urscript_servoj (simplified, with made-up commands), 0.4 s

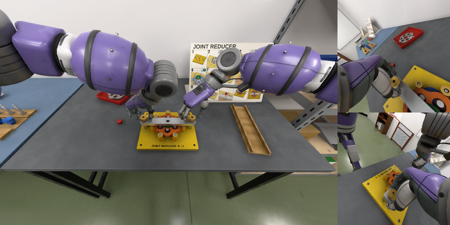R joints 122 43 -97 92 125 -68 -67, 488 -95 85, 0 -1 -100, -30 95 -1, 41, tips 16 19 124, 24 74 125, 6 75 125, -10 40 66. L joints 136 21 -113 107 82 -102 151, 490 102 84, 0 -1 -100, -37 -93 1, 40, tips 15 -19 124, 24 -74 125, 6 -74 125, -10 -40 66. Torso joints 387. Base. Head 0 45. Camera 182 0 418, 71 0 -71, 0 -100 0
right: servoj([2.1290, 0.7504, -1.6856, 1.5985, 2.1867, -1.1904, -1.1757])
right: rq_move(147)
right: set_thumb([0.016, 0.019, 0.124])
right: set_index([0.024, 0.074, 0.125])
right: set_middle([0.006, 0.075, 0.125])
right: set_ring([-0.010, 0.040, 0.066])
left: servoj([2.3790, 0.3579, -1.9709, 1.8650, 1.4389, -1.7746, 2.6328])
left: rq_move(149)
left: set_thumb([0.015, -0.019, 0.124])
left: set_index([0.024, -0.074, 0.125])
left: set_middle([0.006, -0.074, 0.125])
left: set_ring([-0.010, -0.040, 0.066])
set_torso([0.387])
set_base([0.000, 0.000, 0.0000])
set_head([-0.0008, 0.7852])

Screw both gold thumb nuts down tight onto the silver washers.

right: servoj([2.1016, 0.5466, -1.6536, 1.3362, 2.2378, -1.5834, -1.7001])
left: servoj([2.4363, 0.2114, -2.1023, 1.5802, 1.8305, -1.7773, 2.9797])
left: set_index([0.024, -0.075, 0.125])
left: set_middle([0.006, -0.075, 0.125])
set_head([0.0014, 0.7839])
